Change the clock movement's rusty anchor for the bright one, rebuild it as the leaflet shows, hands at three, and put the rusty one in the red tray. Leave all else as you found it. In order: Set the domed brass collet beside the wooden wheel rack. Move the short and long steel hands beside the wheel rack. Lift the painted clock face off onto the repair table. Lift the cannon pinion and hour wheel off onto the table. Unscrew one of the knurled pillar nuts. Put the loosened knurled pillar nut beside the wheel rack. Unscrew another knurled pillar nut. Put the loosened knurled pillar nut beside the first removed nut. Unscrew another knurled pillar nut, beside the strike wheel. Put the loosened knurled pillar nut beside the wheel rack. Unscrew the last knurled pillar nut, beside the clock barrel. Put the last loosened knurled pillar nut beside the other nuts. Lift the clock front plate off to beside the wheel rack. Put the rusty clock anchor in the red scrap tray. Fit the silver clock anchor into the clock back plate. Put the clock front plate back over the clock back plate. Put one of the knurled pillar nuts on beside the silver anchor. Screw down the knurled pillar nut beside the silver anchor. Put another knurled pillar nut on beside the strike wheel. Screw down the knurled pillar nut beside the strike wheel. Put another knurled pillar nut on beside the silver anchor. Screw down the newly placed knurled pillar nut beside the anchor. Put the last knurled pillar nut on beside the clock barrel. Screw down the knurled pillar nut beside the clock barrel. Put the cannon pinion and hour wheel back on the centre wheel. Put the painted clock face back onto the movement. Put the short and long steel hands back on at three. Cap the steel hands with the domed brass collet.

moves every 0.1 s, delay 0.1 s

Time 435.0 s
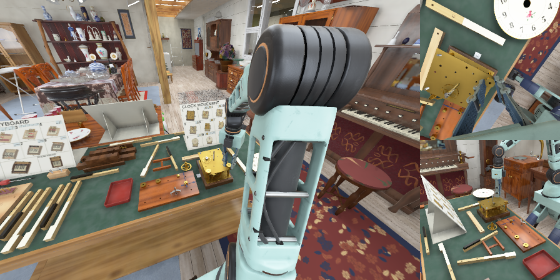C535 R522620371502600498587498452025e524509294

R500499500
hold
R500499500
R500499500
hold
R500499500
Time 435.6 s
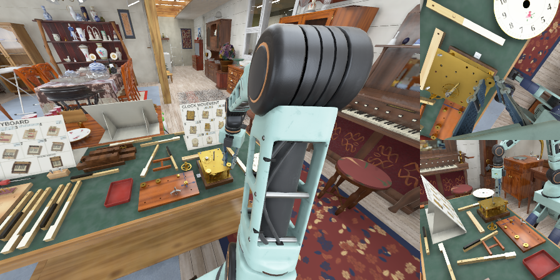C535 R522619371502600498587498452025e524509294

hold
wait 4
R500497500
R500494500
R500489501
R499486501
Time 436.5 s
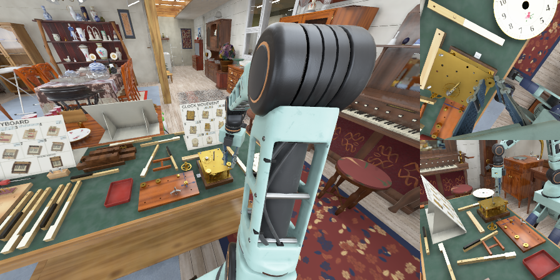C535 R522618371502600498587498452025e524509293

R496483499500502500500
R492481498500504500500
R483482495500505500500
R475487492500506500500
R468493489500507500500
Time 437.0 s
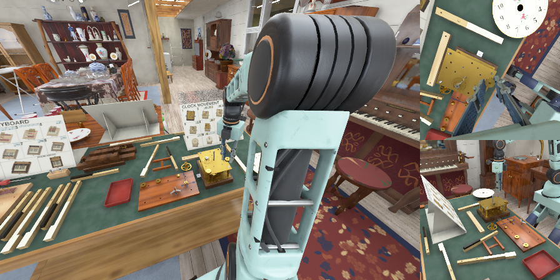C535 R519609371502600498585498448025e522508288

R464499487499507500500
R462501487499506500500
R460501488500506501500
R460501488500507501500
R459502488500507501500
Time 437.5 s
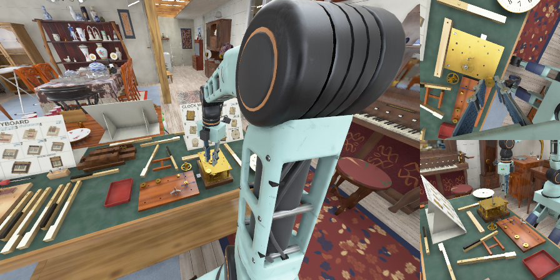C535 R498607364502600498578498437025e519507284

R459502489500506500500
R459501488500506500500
R460501487500507501500
R460501486500507501500
R459501486500506501500
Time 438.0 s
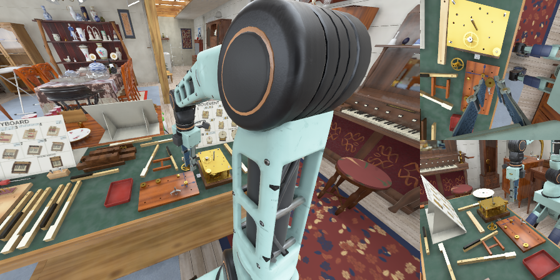C535 R478607358502600498570497428025e515507285

R460500487500506500500
R459499487500507500500
R459500487500507501500
R460501486500506501500
R460501487500506501500
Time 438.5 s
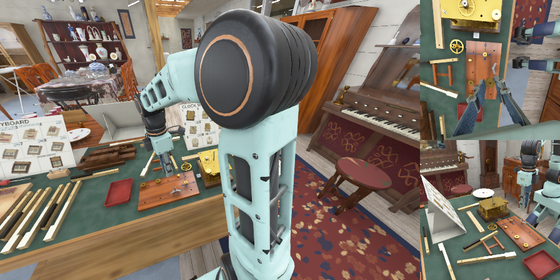C535 R455608351502600498560498420025e509509289

R460501487500506501500
R460502488500506500500
R463509489500507500500
R466519489500507501500
R478529492501506501500
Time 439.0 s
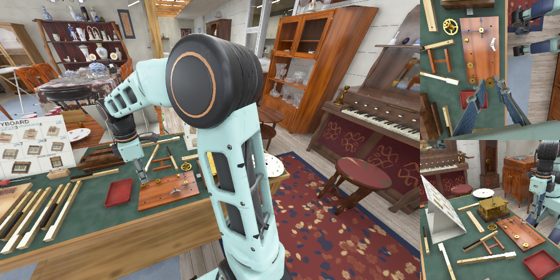C535 R431610343502600498548497412025e500512296

R491535496501506501500
R497536499500507501500
R499532501500506501500
R500528500500504500500
R500524500
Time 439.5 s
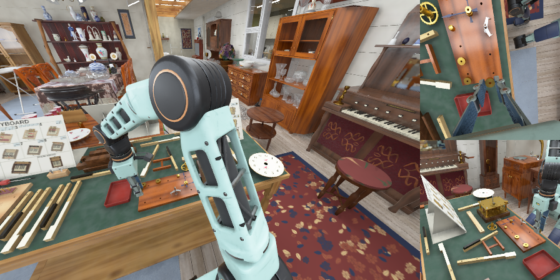C535 R425626341501600498538498407025e493517302

R500520500
R499515500
R499510500
R500507501
R500504501
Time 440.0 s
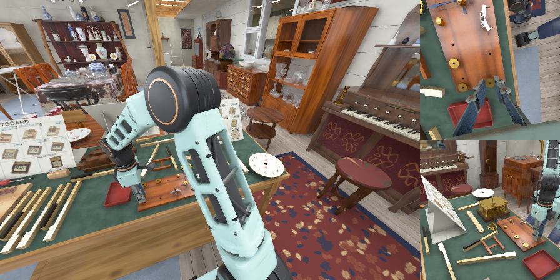C535 R424638341501600498536498407025e489520306

hold
hold
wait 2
R500501500
R500502500
R501502500
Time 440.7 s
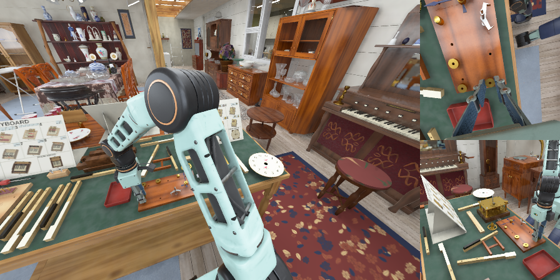C535 R424639341501600498536498407025e489521306

R501502500
R500502501
R500503501
R500503500
R500503500
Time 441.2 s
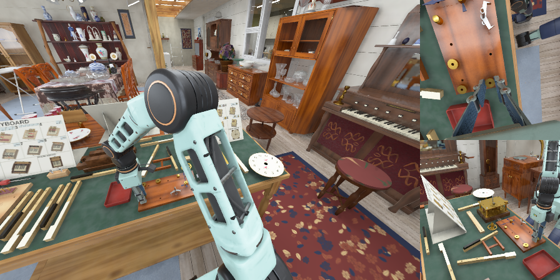C535 R425640342501600498536498407025e488521307

R500502500
R500500500
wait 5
R500500500500500500517
hold
hold
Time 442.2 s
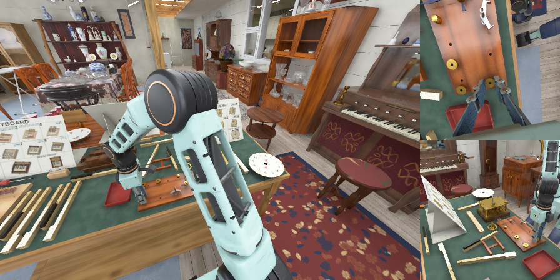C535 R425641341501600498536498407027e488521307

hold
hold
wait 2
R500497500
R500494500
R500491500
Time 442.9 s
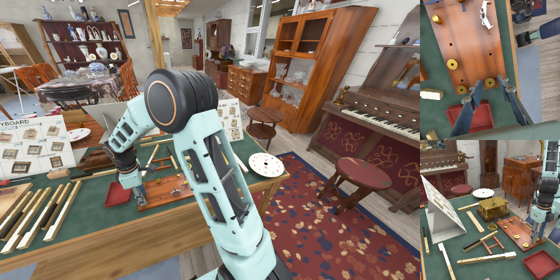C535 R425640341501600498536498407042e488521307

R500488500
R500486500
R500488500
R500493500
hold
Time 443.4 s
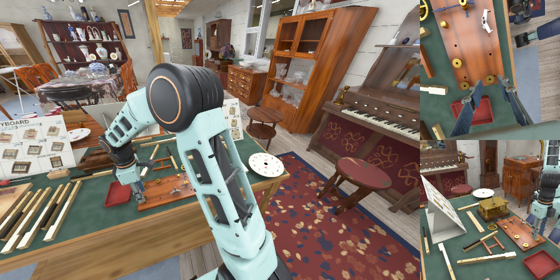C535 R425634341501600499536498407042e490519304

hold
hold
R502492501500503500500
R503482502500506500500
R505473502501511500500
R506470503500516500500
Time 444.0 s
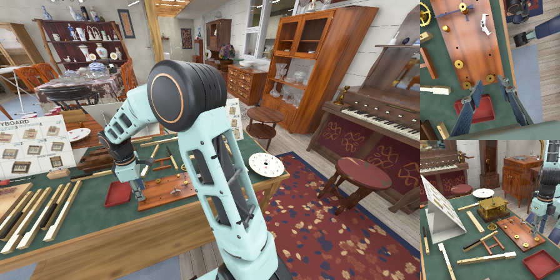C535 R425630342501600498532498405042e492518303

R508465504500518500500
R512464506500518500500
R518467507500518500500
R526475508500518500500
R533483510499518500500
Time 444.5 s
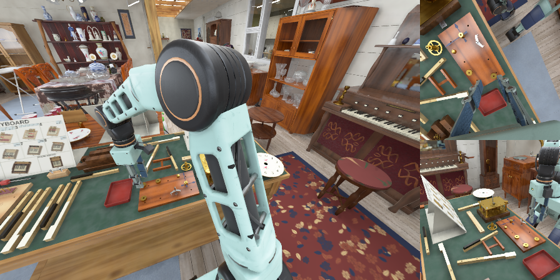C535 R432611345500600499499499400042e499512295

R538490511499518499500
R538496512500518499500
R538497510500518499500
R539497510500518500500
R540498511500518500500
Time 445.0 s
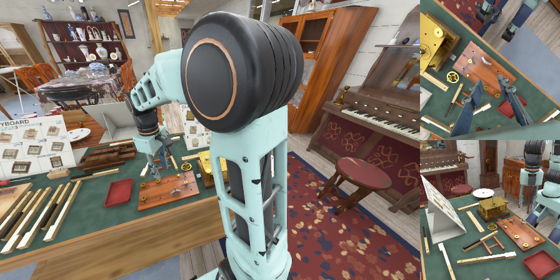C535 R452606350499600499465499406042e507508287

R540499511500518499500
R539498512500519499500
R539498513500519499500
R539498513500518499500
R539498513500518499500
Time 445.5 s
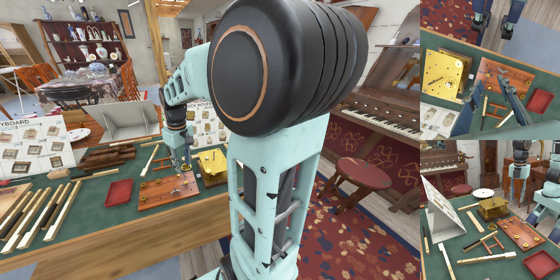C535 R474605356499600499434499425042e513507283

R539498513500518500500
R537504512500518500500
R534512510500518499500
R524521507500517499500
R513525503500515499500
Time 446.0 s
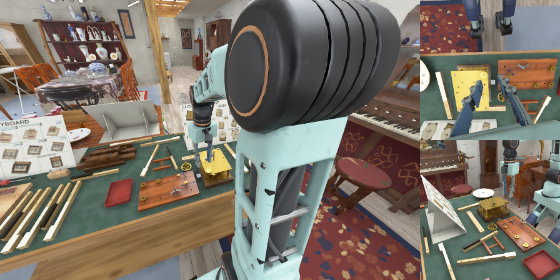C535 R493606362498600499414498449042e516507283

R505524501500509499500
R502519500
R500512500
R499507500
R499503500
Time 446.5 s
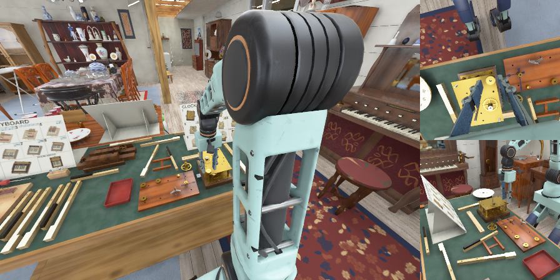C535 R499617363499600499406499465042e515508288

hold
R500500500
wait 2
R500503500500500501500
R500505499
R500505499
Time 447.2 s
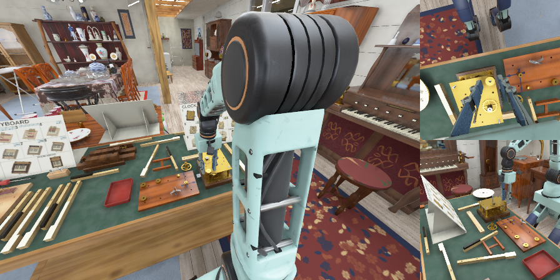C535 R499619364499600499406499465042e515508288

R499504500
hold
R500501500
R500500500501500501500
hold
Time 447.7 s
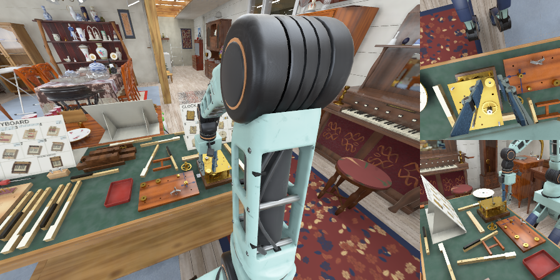C535 R499621363498600499406498465042e515508289

R500500500500500500500
R500500500500500500460
R500500500500500500460
R500500500500500500460
R500500500
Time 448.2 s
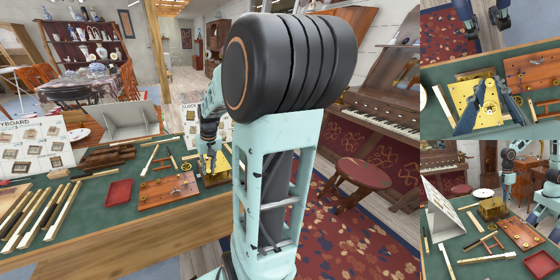C535 R499621363498600500406498465026e515508288

hold
hold
hold
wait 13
R500500500500497500500
R500500500500490500500
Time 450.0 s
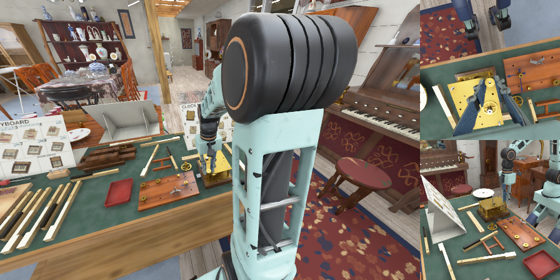C535 R499621363498600500407498464025e515508288

R500500500500486500500
R500500500500485500500
R500500500500485500500
R500500500500485500500
R500500500500484500500
